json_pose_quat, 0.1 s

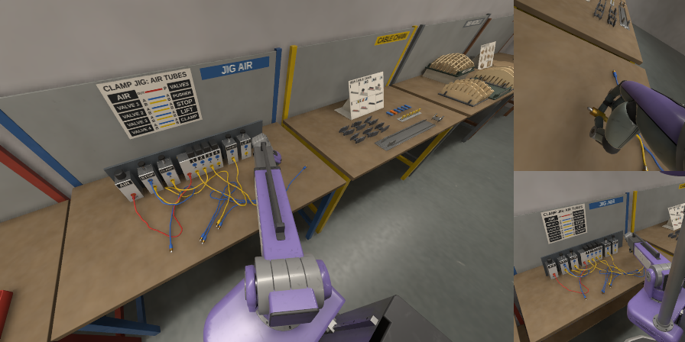R 542 -450 75, 22 7 -97, -47 -87 -16, 0, tips 17 36 104, 19 58 104, 7 31 72, -8 29 65, -17 31 57. Base. Camera 16 117 838, 51 -45 -73, -66 -75 0
{"arm": {"position": [0.542, -0.450, 0.075], "rotation": [0.060, -0.961, 0.253, -0.098], "gripper": 0.000, "thumb": [0.017, 0.036, 0.104], "index": [0.019, 0.058, 0.104], "middle": [0.007, 0.031, 0.072], "ring": [-0.008, 0.029, 0.065], "little": [-0.017, 0.031, 0.057]}, "base": [0.000, 0.000, 0.000]}

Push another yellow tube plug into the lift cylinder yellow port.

{"arm": {"position": [0.583, -0.409, 0.058], "rotation": [0.111, -0.971, 0.176, -0.120], "thumb": [0.019, 0.051, 0.094], "index": [0.022, 0.042, 0.093], "middle": [0.007, 0.032, 0.071], "ring": [-0.008, 0.029, 0.064], "little": [-0.016, 0.031, 0.057]}}
